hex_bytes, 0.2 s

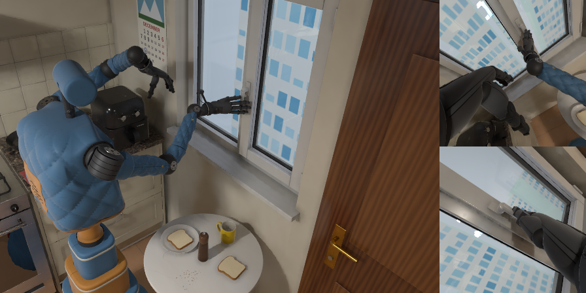R 95 817 1688, 41 -4 91, 91 9 -40, 29, tips 58 103 74, 33 144 96, 6 154 100, -22 145 97. L -233 742 1550, 0 100 0, -75 0 -66, 96, tips 17 13 122, 29 -106 123, 6 -107 125, -18 -107 121. Camera 2221, 3 55 83, 100 -5 0

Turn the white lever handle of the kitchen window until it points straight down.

8068187D6800800800BDE8008008008008008008008077EC8008008007FC800800800800800000800800800800800800800800800800800800
